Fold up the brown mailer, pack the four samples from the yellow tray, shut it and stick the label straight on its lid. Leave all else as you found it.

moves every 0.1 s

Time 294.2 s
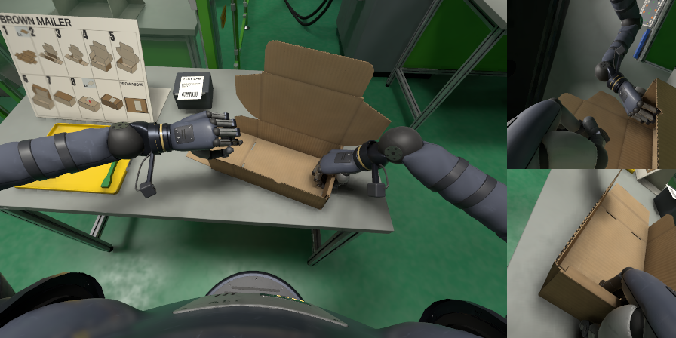C558 R554643326512599494410513543004t516543623i521561623m504562623r488562621l472562609e626592264 L491607336565562543425562523000t533443585i517446626m505455583r489457583l472458580e376572284

Lt485519495i500509498l505511471
Rl501500500 Lt493507498i500503499m501501496
L501501499t497503499i500503499l502500495
L505502493i500502500m500500499
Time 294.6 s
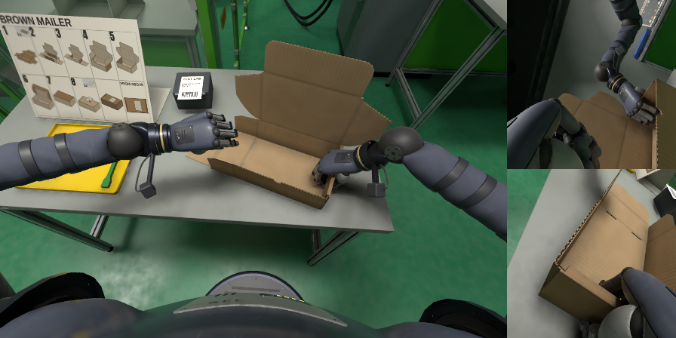C558 R554643326512599494410513543004t516543623i521561623m504562623r488562621l473562609e626592264 L491607335565562543425562523000t522456581i517452624m507457575r490459566l478462561e376572283

L509505485499501499500i500501500
L516509477499502498500l500500499
L521513472499502498500
L525513471498502499500
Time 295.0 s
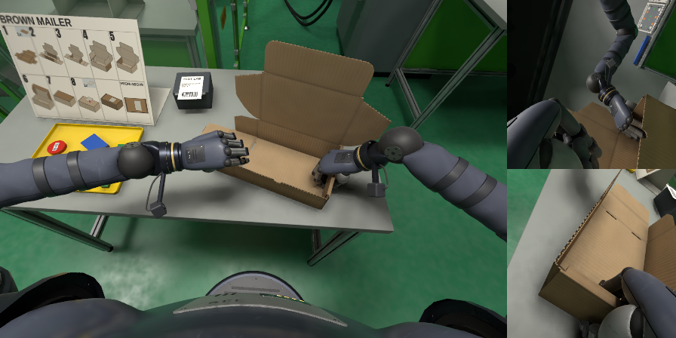C558 R554643326512599494411513543004t516543623i521561623m504562623r488562621l473562609e626592264 L497610326568561541427564524000t521456581i517452624m506456574r490460566l478462560e377577283

L527514473498502499500
L530515477498502498500
L531516480498502498500
L532517484
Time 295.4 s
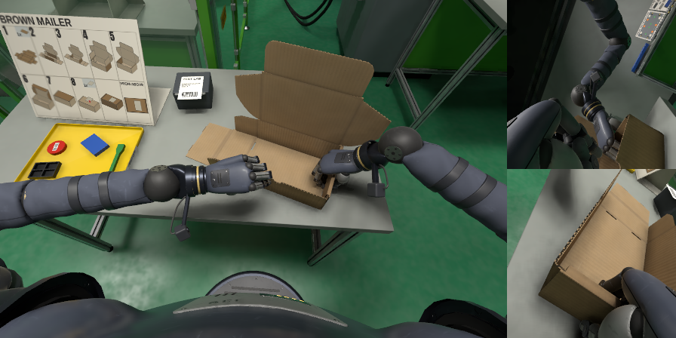C558 R554643326512599494411513543004t516543623i521561623m504562623r488562621l473562609e626592264 L510617315570561537429567524000t521456581i517452624m506456574r490460566l478462559e384589285

L533519487499501499500
L535520489
L534520491
L528516494
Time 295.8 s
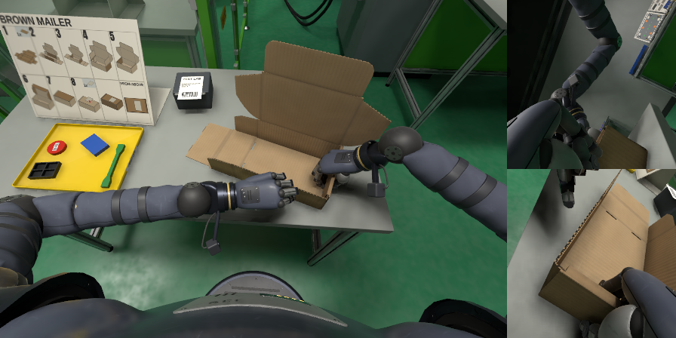C558 R554643326512599494410513543004t516543623i521561623m504562623r488562621l473562609e626592264 L526626309571560536430568524000t521456581i517452624m506456574r490460566l478462559e396602287

L520512497
L511506499
hold
L500500501
hold
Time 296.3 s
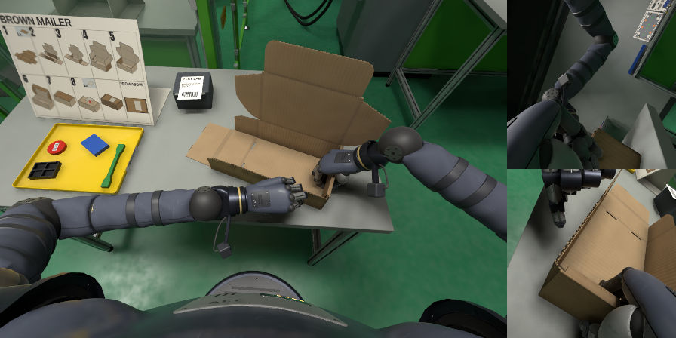C558 R554643326512599494410513543004t516543623i521561623m504562623r488562621l473562609e626592264 L530628309571560536430568524000t521456581i517452624m506456574r490460566l478462559e401606288

hold
hold
hold
L500500501
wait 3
L517501498
L530502495500500501500
